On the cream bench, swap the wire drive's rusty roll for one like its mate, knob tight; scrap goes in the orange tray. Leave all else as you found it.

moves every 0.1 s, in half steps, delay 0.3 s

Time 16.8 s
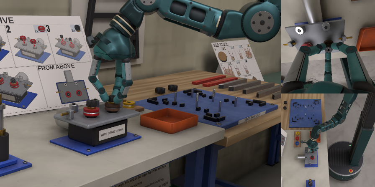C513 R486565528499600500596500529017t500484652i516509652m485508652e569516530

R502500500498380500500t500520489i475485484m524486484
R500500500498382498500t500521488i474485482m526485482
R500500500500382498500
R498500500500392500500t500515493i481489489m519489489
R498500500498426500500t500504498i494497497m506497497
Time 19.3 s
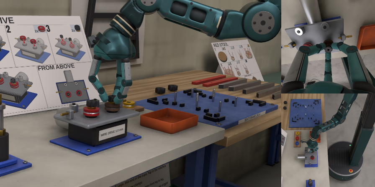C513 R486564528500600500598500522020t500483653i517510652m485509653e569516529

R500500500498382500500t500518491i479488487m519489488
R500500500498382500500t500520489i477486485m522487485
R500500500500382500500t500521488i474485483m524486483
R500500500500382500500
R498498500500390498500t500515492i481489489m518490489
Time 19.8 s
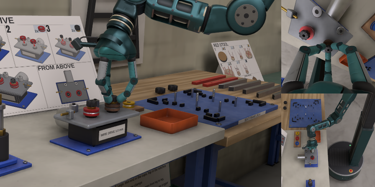C513 R487565528500600500547500588017t500484652i516509652m486508652e562512533

R498498500500424498500t500504498i494497497m506497497
R500498500500464498500t500499500i501500500m499500500
R500498500500496500500t500498500i501501500
R500500498500520500500t500498500i502501500m499501500
R500500500500560500500t500498500i502501500m499501500
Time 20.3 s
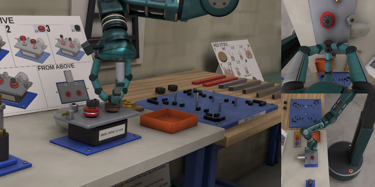C513 R487564528500600500464500593018t500484652i516509652m485509652e546503536

R500500500500596500500t500494500i505503500m496502500
R502502500500614500500i504502500m495503499
R502500500500618500500i502501500m496502500
R502500500500618502500t500498500m498501500
R500500500502618502500t500503500i497498500m503498500
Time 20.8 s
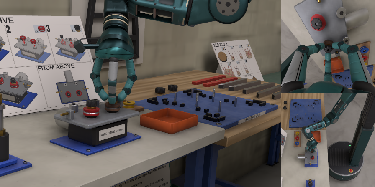C513 R486564528500600500510500600028t500478652i520512652m481511653e552507536

R500500500502618502500t500505500i496498500m504498500
R498500498500606502500i496498500m504498500
R498500498500566502500t500505500i496497500m504498500
R500500498500526502500t500505500i496498500m504498500
R500500500t500505500i499500500m504498500
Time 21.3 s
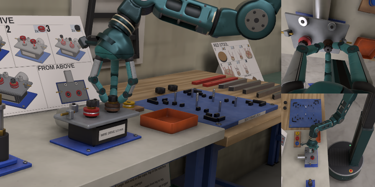C513 R487564528500600500591500542026t500479652i519511652m481511652e567515531

Rt500501500i498499499m501499500
R502500500500488500500t500508495i487493493m511494494
R502502500502448498500t500514492i479488488m519489488
R502502502502408498500t500515492
R500500500500388500500m517490490
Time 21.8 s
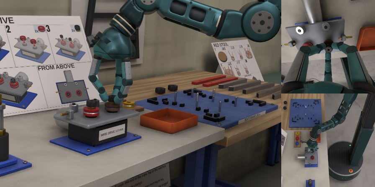C513 R486564528499600500597501524021t500483653i517510653m484509653e569516530

R500500500498382500500t500516491i479488487m519489488
R500500500498382500500t500518490i476486485m521488486
R500500500500382500500t500520489i474485483m524486484
R498500500500382498500
R498498500500390498500t500514493i481489489m517490490
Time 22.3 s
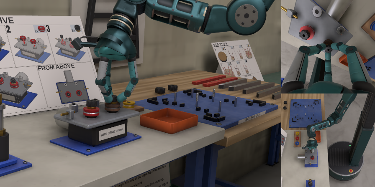C513 R487564528500600500547500588017t500484651i516509652m486508651e562512533

R498498498498424498500t500504498i494497497m505497497
R498500498500464500500t500499500i501500500m499500500
R498500498500496500500t500498500i501501500
R500500498502520500500t500498500i502501500m499500500
R500500500502560500500t500498500i502501500m499501500
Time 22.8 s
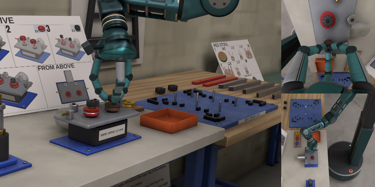C513 R487564528500600499464501593019t500484652i516509652m485509652e546503536

R498502500500596500500t500495500i504502500m497502500
R500500502500616500500t500495500m496503500
R502500502500618502500t500495500
R502500500500618502500
R502500498500618502500t500502501i497498500m503498500
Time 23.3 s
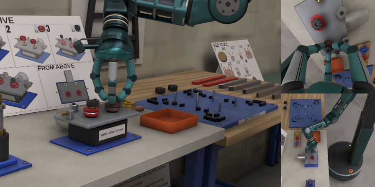C513 R486564528501600500510500600027t500479652i520511652m482511652e552507536

R500500498500618502500i496498500
R500500498500608502500t500504500i496498500
R498500498500574502500t500505500i496497500m504498500
R500498500502538502500t500505500i496497500m504498500
Rt500505500i499500500
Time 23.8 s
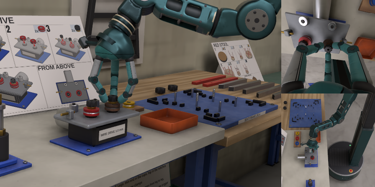C513 R487564528500600500591500542027t500478653i519511652m481511652e567515531

R502500500500500500500t500503500m501499500
R500502500500492498500t500508496i488493494m510494495
R502500500500478498500t500515492i478488488m519489489
R502500500500440500500i479488488
R502500502500404500500
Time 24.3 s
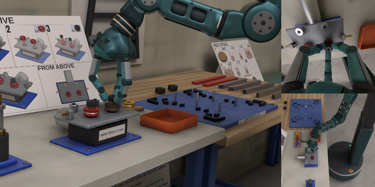C513 R486564528499600500598501519021t500483653i517510653m484509653e570516529

R502500502500386500500t500516492i478487487m519489488
R500500502500382500500t500518490i476486484m521488486
R500500502500382500500t500519489i473484482m524487484
R498500502498382498500
R498500502500382498500
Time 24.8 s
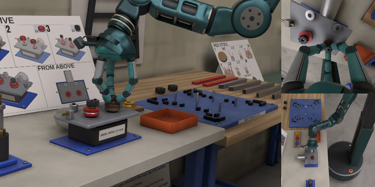C513 R487564528500600501564500577017t500484652i516509652m486508652e565514532

R498498500500390498500t500513493i480489488m517490489
R498498498500424498500t500504498i494497497m505497497
R498498498500464498500t500499500i501500500m499500500
R498498498500494500500t500499500i501501500
R498500500500520500500t500498500i502501500m499500500
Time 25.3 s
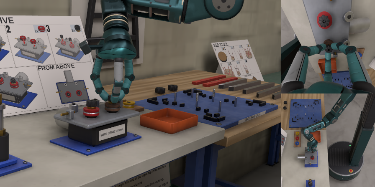C513 R487564528500600500471500596017t500485651i516509652m486508652e549505536

R498500500502560500500t500498500i502501500m499501500
R500500500502596500500t500494500i504502500m496502500
R502502500500616500500t500493500m495503500
R502502502498618500500t500495500m496502500
R502500500500618502500
